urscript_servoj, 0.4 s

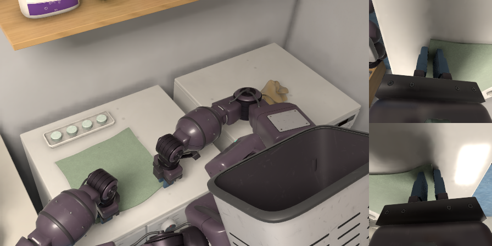R joints 103 39 -73 119 75 -92 8, 536 31 15, 7 1 -100, -100 -6 -7, 17. L joints 56 79 -30 139 74 -94 -18, 518 266 16, 8 1 -100, 100 6 8, 15. Torso joints 114. Camera -180 498 1123, 58 -42 -70, -55 -83 5
servoj([1.7974, 0.6785, -1.2785, 2.0799, 1.3114, -1.6014, 0.1467]) # right
rq_move(210) # right
servoj([0.9693, 1.3787, -0.5215, 2.4183, 1.2987, -1.6329, -0.3140]) # left
rq_move(214) # left
set_torso([0.114])

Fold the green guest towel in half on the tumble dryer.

servoj([1.8030, 0.6765, -1.2805, 2.0574, 1.3093, -1.6032, 0.1272]) # right
rq_move(237) # right
servoj([0.9804, 1.3707, -0.5239, 2.3930, 1.3026, -1.6346, -0.3291]) # left
rq_move(237) # left
set_torso([0.113])
